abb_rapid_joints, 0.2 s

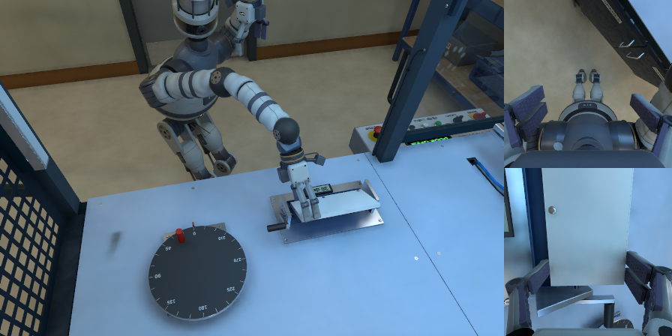R joints 136 -11 -47 46 41 -52 112, 673 -327 81, 48 -26 -84, 60 -60 53, 104. L joints 170 6 85 69 -33 -110 71, 281 -2 308, 0 0 -100, 0 -100 0, 120. Torso joints 392. Camera 834 -853 850, -36 56 -75, 84 54 0
T_ROB_R: MoveAbsJ [136.1,-11.3,-46.6,45.9,41.0,-51.8,112.1], vmax, fine, tool0;
T_ROB_R: g_MoveTo 104.5;
T_ROB_L: MoveAbsJ [169.7,6.2,84.7,69.2,-33.2,-110.3,71.1], vmax, fine, tool0;
T_ROB_L: g_MoveTo 120.0;
Set_torso [391.8];

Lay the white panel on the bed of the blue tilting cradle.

T_ROB_R: MoveAbsJ [136.1,-11.3,-46.6,45.8,41.0,-51.8,112.1], vmax, fine, tool0;
T_ROB_R: g_MoveTo 119.6;
